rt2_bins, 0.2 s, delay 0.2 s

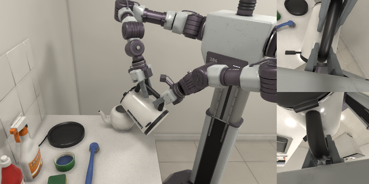R 384 -217 253, -3 42 -91, -100 -9 -1, 24. L 379 -181 236, 5 -71 -71, -100 -9 2, 23. Camera 1037 280 740, -66 -57 -49, -67 74 5

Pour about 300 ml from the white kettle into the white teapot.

0 128 128 128 128 128 128 255 128 128 128 128 128 128 255
